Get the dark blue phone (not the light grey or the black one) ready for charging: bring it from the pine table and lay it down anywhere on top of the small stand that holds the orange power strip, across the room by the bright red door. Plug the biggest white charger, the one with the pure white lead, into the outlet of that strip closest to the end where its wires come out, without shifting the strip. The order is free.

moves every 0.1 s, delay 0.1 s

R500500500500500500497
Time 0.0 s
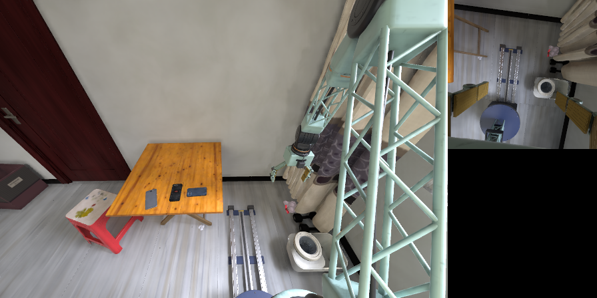C540 R600685396500600500600500500176e587491352

R491502501500497500500
R478504503500492500492
R465507504500488500500
R456508505500485500494
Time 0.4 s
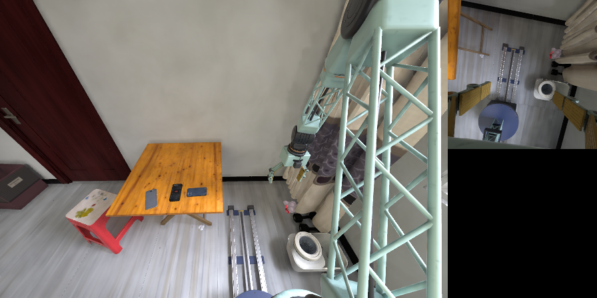C540 R593686397500600500600500508167e584492353

R451509506500483500500
R450509505500483500495
R450509505500483501500
R450509506500483502494
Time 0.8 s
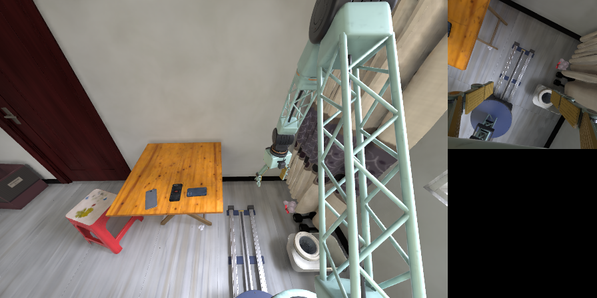C540 R572690400501600500594499534156e568494359

R450509506500483502500
R450509506501483502495
R449509506501483502500
R450509506500483501494
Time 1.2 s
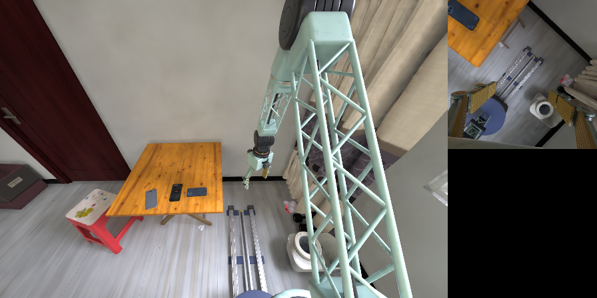C540 R547694403501600500580499560145e548499363

R450510506500483501500
R450510506500483502495
R450509506500483502500
R450509506501483502494
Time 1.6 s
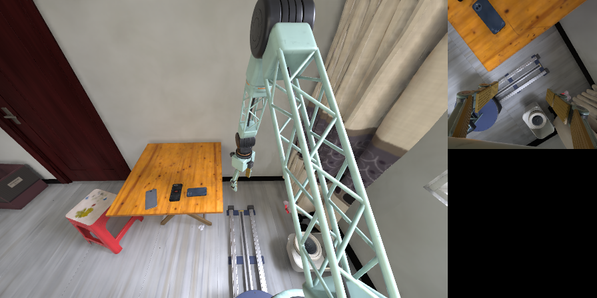C540 R527698405502600499564499577134e535502365

R450509505501483502500
R450509506500483502495
R450509506500483502500
R450510507501483502494
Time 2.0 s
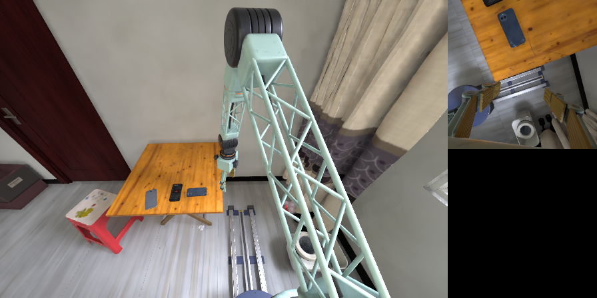C540 R502703408502600499538500593124e514509366

R450509506501483502500
R450509506500483502494
R450509506500483502500
R450509506501483502496
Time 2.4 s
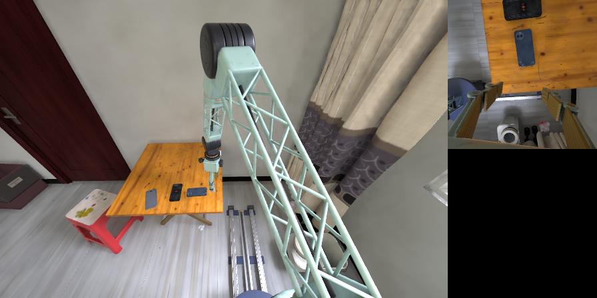C540 R483706410501600499515501599112e503514365

R451514506501484502500
R454520506501486502500
R460528506501491502500
R467537504501495502500
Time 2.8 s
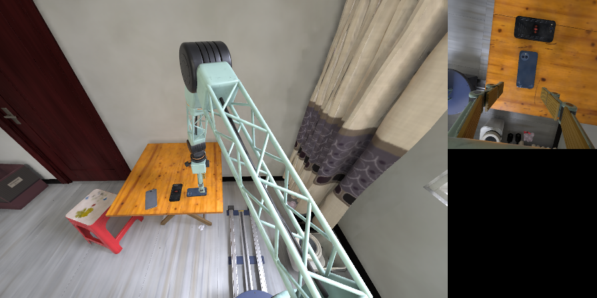C540 R462714413501600499492501600108e488523364

R476538503
R484531502
R491519501
hold
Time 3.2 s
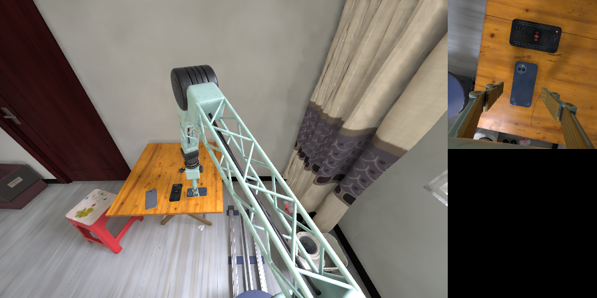C540 R452729414501600499489501599108e478539368

hold
hold
R500500500500500500494
R500502501500500500500
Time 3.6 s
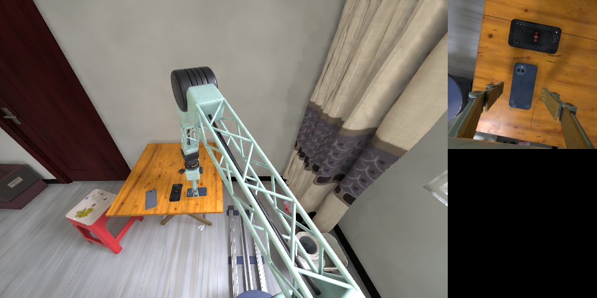C540 R452729414500600500489500599108e478539368

R499504501500501500489
R499505500
R499505500500500500494
R499505500
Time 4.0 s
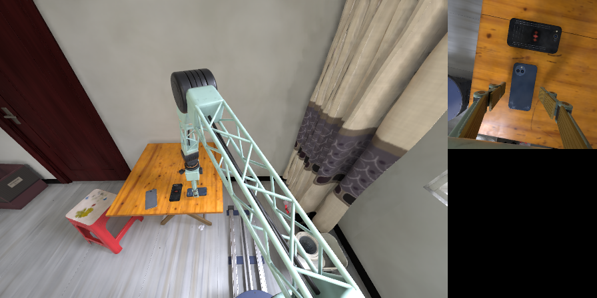C540 R451731414500600500490500600094e478540369

R499505500500500501497
R499505500
R500505500501501500500
R500506500
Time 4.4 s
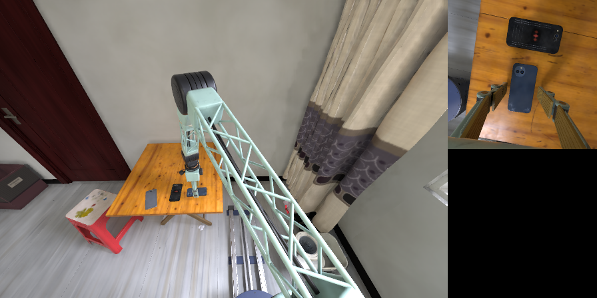C540 R451733414500600500490500600088e478542369

R500506500
R500506500
R499505500
R499504500
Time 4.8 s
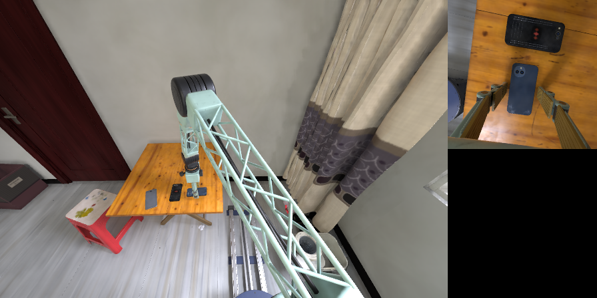C540 R451736414500600500491500600088e477545370

R500500500
hold
hold
hold
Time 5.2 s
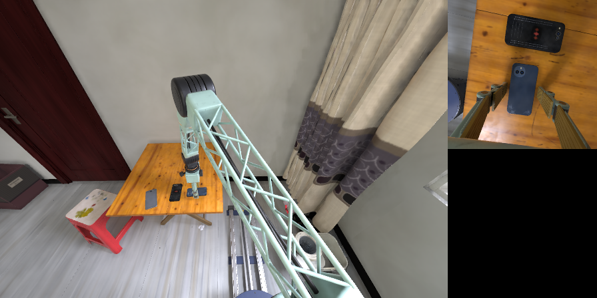C540 R451736414500600500491500600088e477544370

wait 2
R500500500500500500488
R500499500500500500460
R500499500500500500460
R500499500500500500460
R500500500500500500460
R500500501500500500490
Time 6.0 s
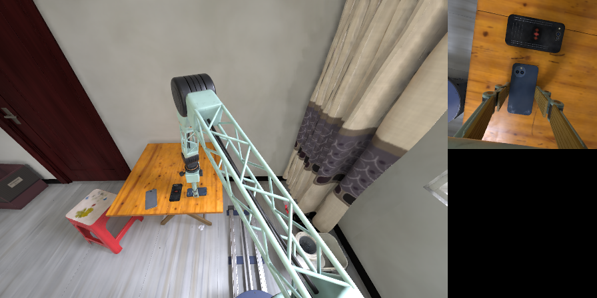C540 R451735414500600500491500600072e477544370

R500500501500500500490
R499500500500500500490
hold
R500500500
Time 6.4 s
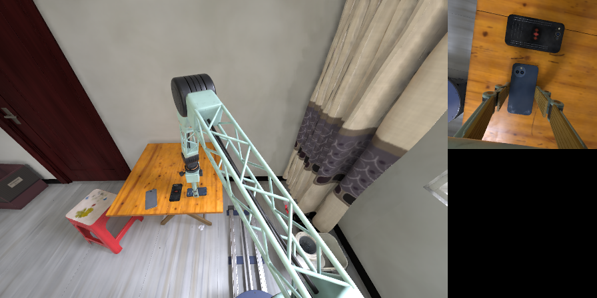C540 R451735414500600500491500600071e477544370

hold
hold
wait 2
R500490500
R502480500500502500500
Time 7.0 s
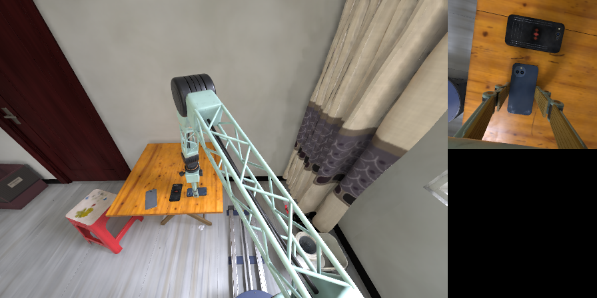C540 R451734414500600500491500600071e477543369

R508474499500506500500
R514474498499511500500
R519471497499515500500
R522470497499517500500
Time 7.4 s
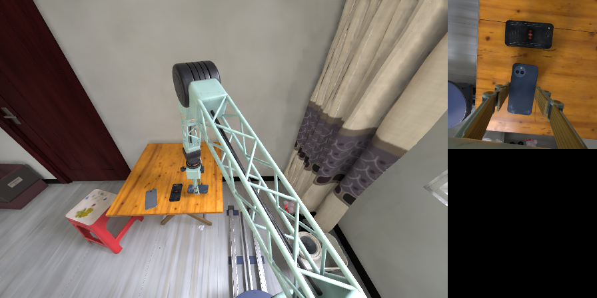C540 R455724413499600501503499600071e481535367

R525474497499518499500
R528478496498518499500
R531482496498517499500
R535485495499517499500
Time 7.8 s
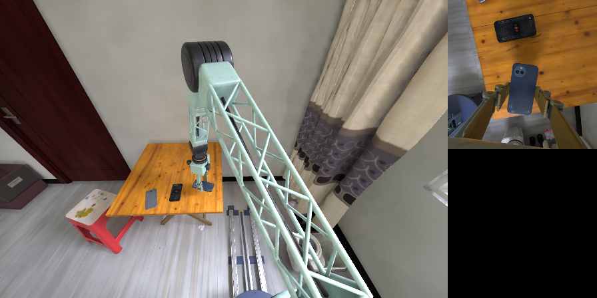C540 R467713412499600501531500595071e490523365

R537488495499518499500
R539489495499518499500
R539489495499517499500
R538489494499517499500
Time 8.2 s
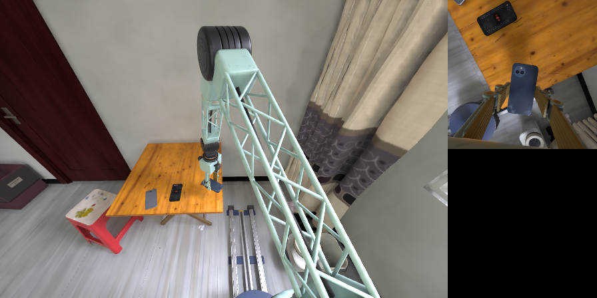C540 R483707409499600501556500583071e501515365

R538490495499518499500
R539490495499518499500
R539490494499517499500
R538489495499517499500
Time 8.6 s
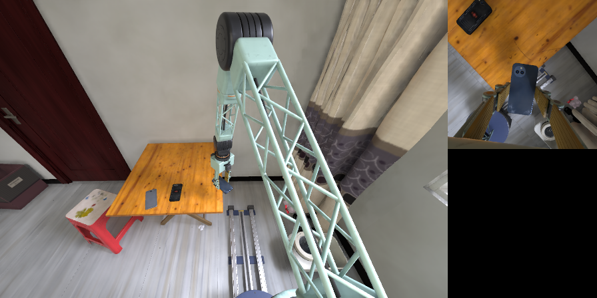C540 R501703407498600501576501565071e513509365

R538489495499518498500
R538490494499518498500
R538490494500517499500
R539489495500517499500
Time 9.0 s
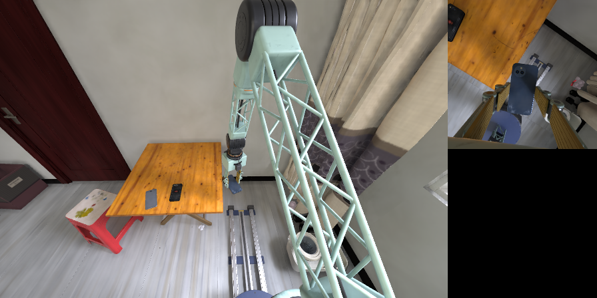C540 R518699405499600501591501542071e525504364

R539490495499518499500
R538490495499518499500
R538489495499517499500
R537490495499516499500
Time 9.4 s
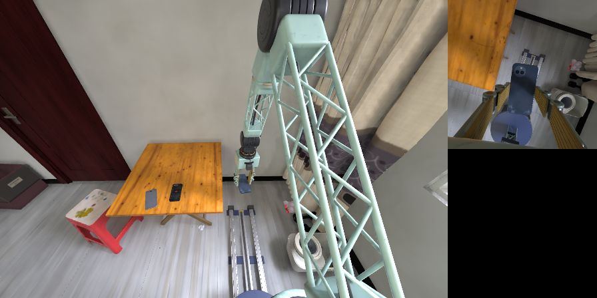C540 R535694402499600501599501515071e539499363

R531492495499514499500
R523494496499511499500
R512496498
R503499500500501498500
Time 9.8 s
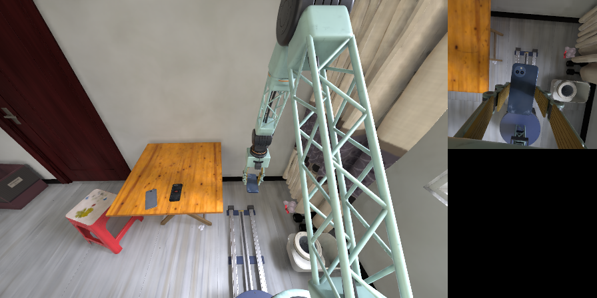C540 R547691400498600500600502496071e549495361

hold
hold
hold
B497500502
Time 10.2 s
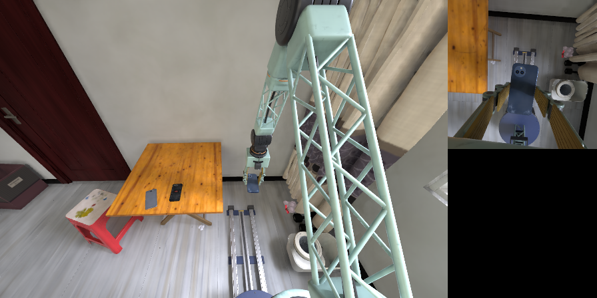C540 R547691400500600500600500495071e549495360

R501499500 B493500505
B487500508
B481500512
B476500515
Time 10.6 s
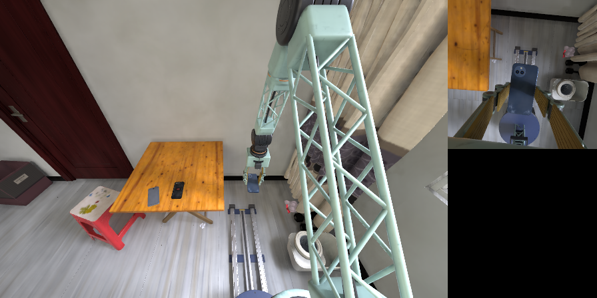C540 R547691400500600500600500496071e549495361

B471500519
B466500522
B461501525
B456503527
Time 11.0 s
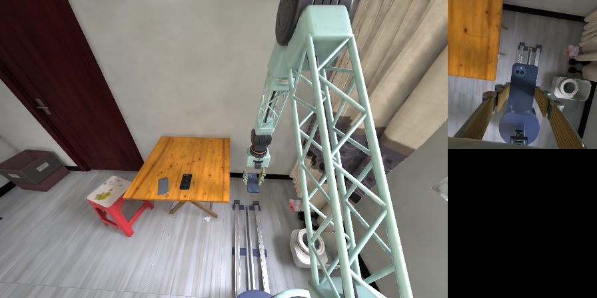C540 R547691400500600500600500495071e550495363

B452504530
B448505533
B444507535
B441509536
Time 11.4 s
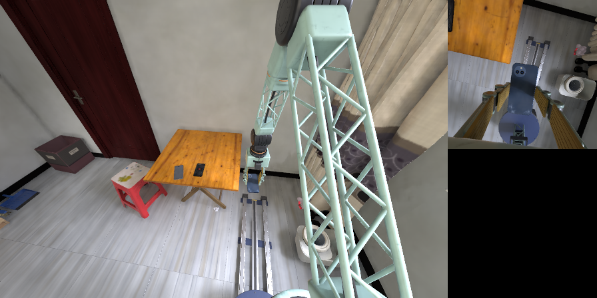C540 R547691400500600500600500496071e551495363

B438510538
B435513540
B433516542
B432518543
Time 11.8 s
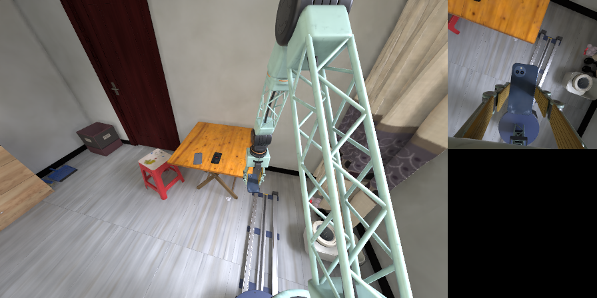C540 R547691400500600500600500496071e552495364

B432521543
B432524543
B432526543
B433528543
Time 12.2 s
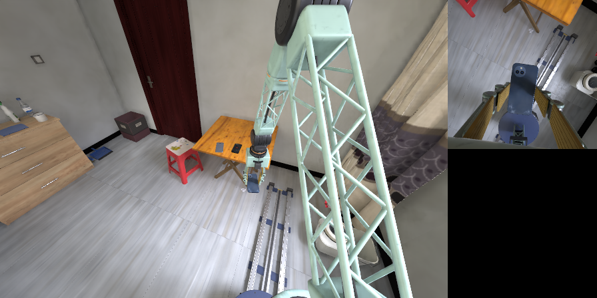C540 R547691400501600500600499496071e549495360

B435530543
B437531543
B440532542
B444533540
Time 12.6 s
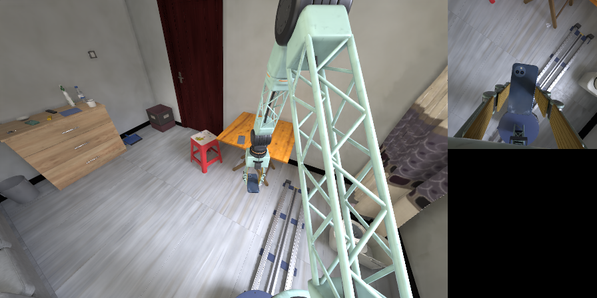C540 R547691400501600500600499496071e548495360

B448534538
B451533537
B454532535
B458532533
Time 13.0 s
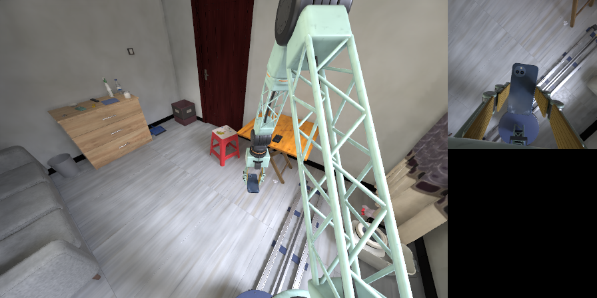C539 R547691401501600500600499495071e548495361

B463530530
B467528528
B471526525
B475523522
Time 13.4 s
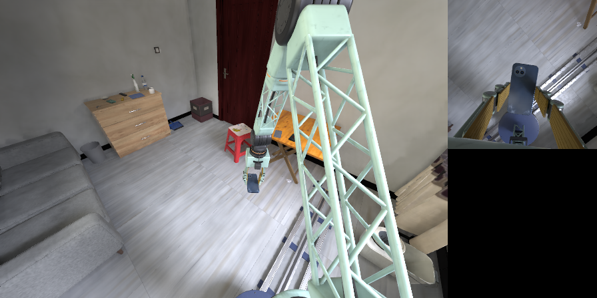C540 R547691400501600500600499496071e549495360

B479520519
B484516515
B487513512
B491509509
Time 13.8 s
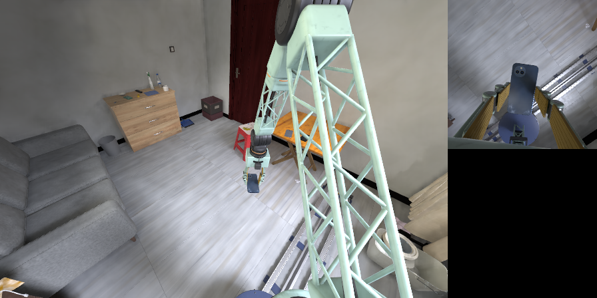C540 R547691400501600500600499496071e548495360

B495506505
R500500500500500501500
B497502502
B494505505
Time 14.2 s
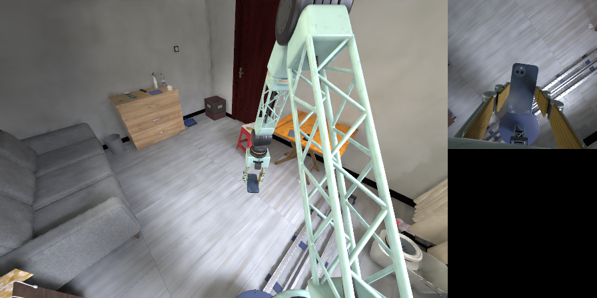C540 R547691400500600500600500495071e549495360

B491511508
B487515512
R500499500500500499500 B483518515
B480522518
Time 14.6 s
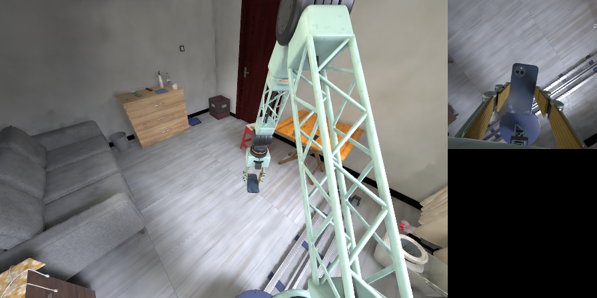C540 R547691400500600500600500495071e551495361

R499500500 B478526521
B475530524
B472534526
B470538528
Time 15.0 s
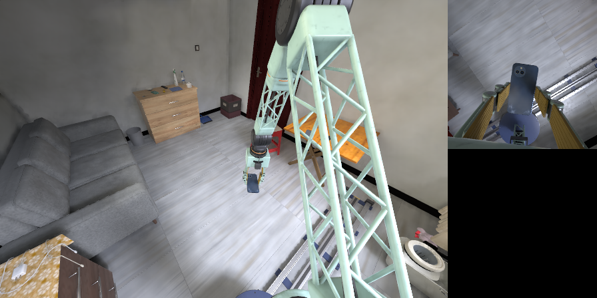C540 R547691400500600500600500495071e548495361

B469542531
B468546533
B466550535
R500499499500500501500 B466554537
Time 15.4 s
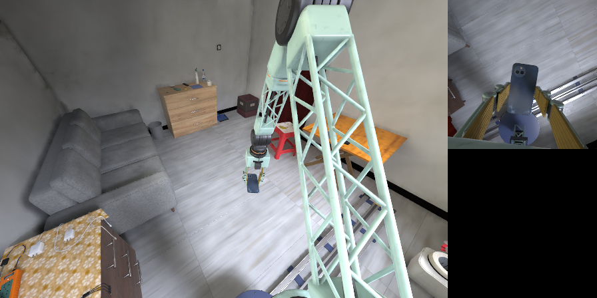C540 R547691400500600500600500495071e553495362

R500499500 B466557538
B466559540
B468562541
B470565541
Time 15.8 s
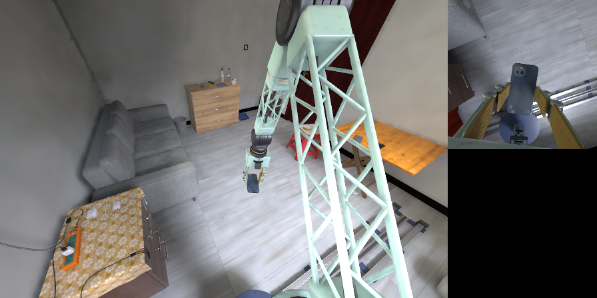C540 R547691400500600500600500495071e549495360

B471566541
B472567541
B475567541
B478568541
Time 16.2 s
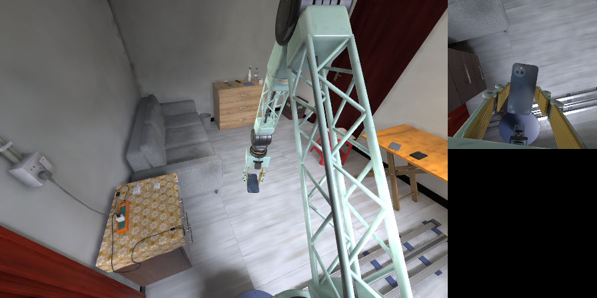C540 R547691400500600500600500495071e554495362

B480567541
B482566540
B485564538
B488562537
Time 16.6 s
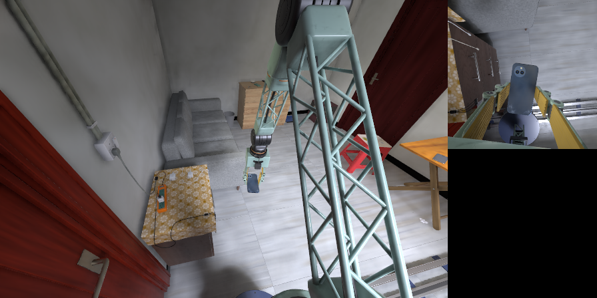C540 R547691400501600500600499495071e549495360

B491560536
B492556534
B494552531
B496548529
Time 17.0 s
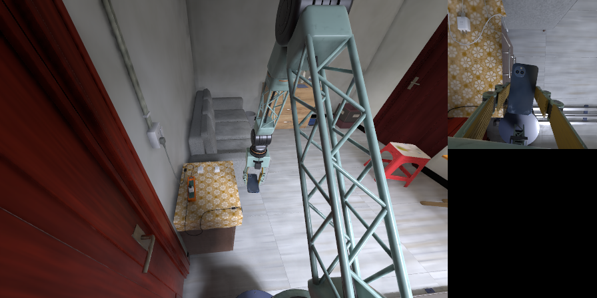C540 R547691400501600500600499495071e553495361

B497544527
B499540524
B500535521
B500530518
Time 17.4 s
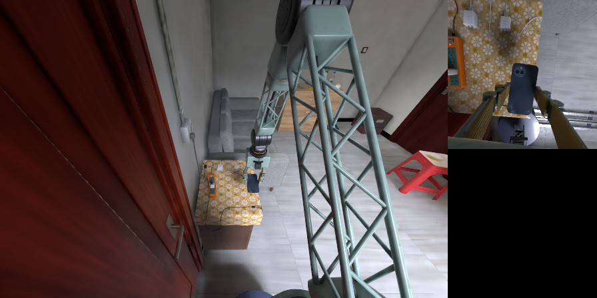C540 R547691400500600500600500495071e552495360

B500524515
B500519512
B500514509
B501509506
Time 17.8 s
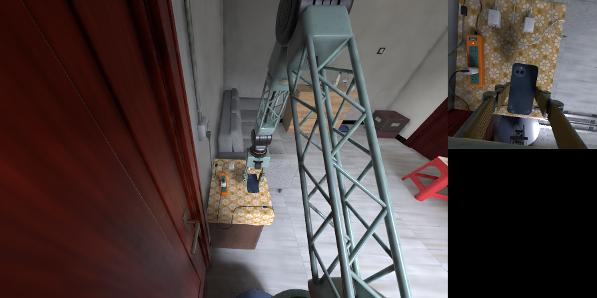C540 R547691400500600500600500496071e549495360

hold
hold
hold
hold
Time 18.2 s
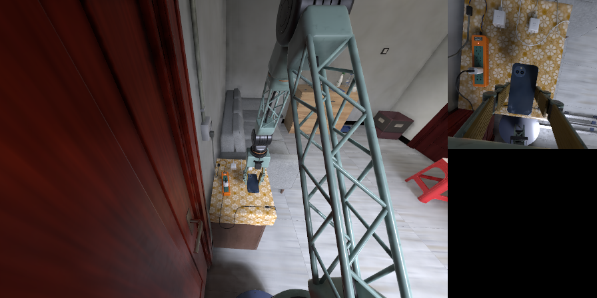C540 R547691400499600500600501495071e549495360

hold
R504509502
R509520504500501500500
R512530507500502500500
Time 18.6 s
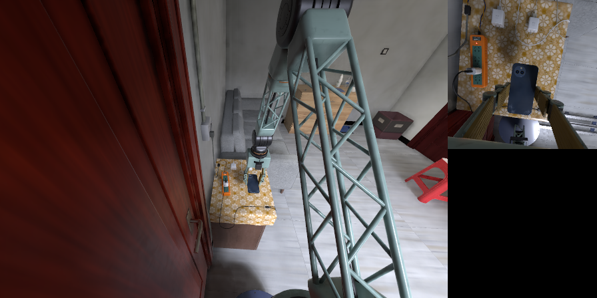C540 R549694401500600500600500495071e550496362

R513532507
R510531506
R506527502501501499500
R502523500
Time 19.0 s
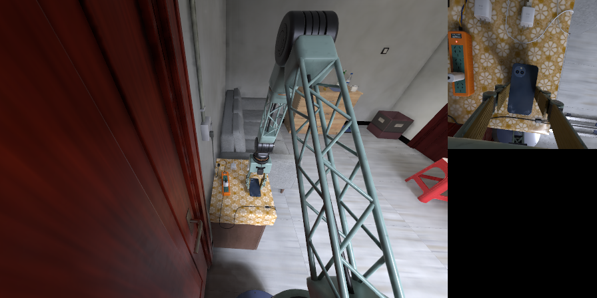C540 R554709404499600499600500493071e554511373

R501519500
R500510500
R500502500
hold
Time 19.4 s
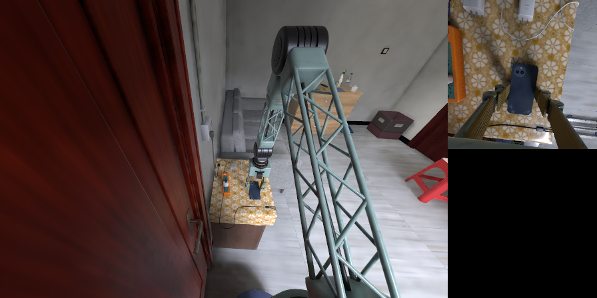C540 R554714404500600500600500493071e554515376

hold
hold
R500501500
R500504500
R500505500
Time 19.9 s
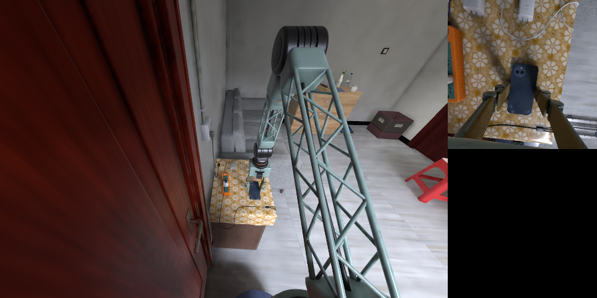C540 R554715404500600500600500493071e554516376

R500504500
R500500500
hold
hold
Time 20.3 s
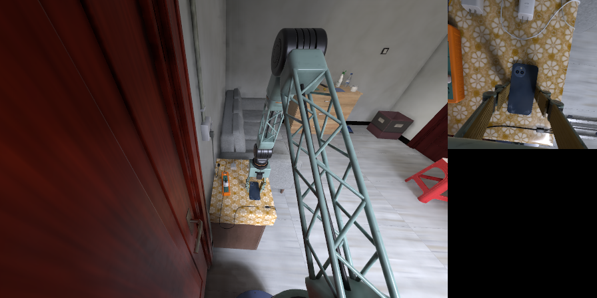C540 R554716404500600500600500493071e554516376

hold
hold
hold
R500500500500500500518
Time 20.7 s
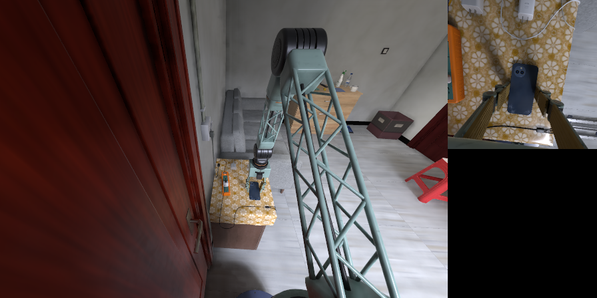C540 R554716404500600500600500493071e554516377

hold
hold
hold
hold
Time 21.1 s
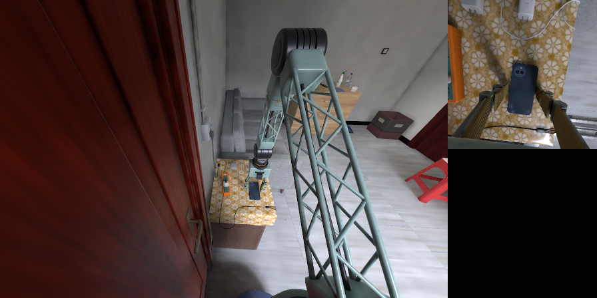C540 R554716404500600500600500493090e554516377

hold
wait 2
R499487502
R497473505499500500500
R493464512497500500500
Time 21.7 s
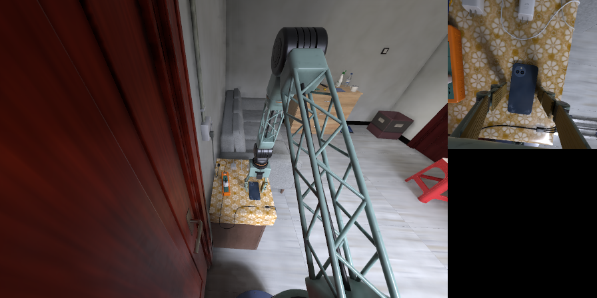C540 R554714404500600500600500493090e554515375

R489465523495500501497
R484476533492500501500
R479489540490500501494
R476500545490500501500
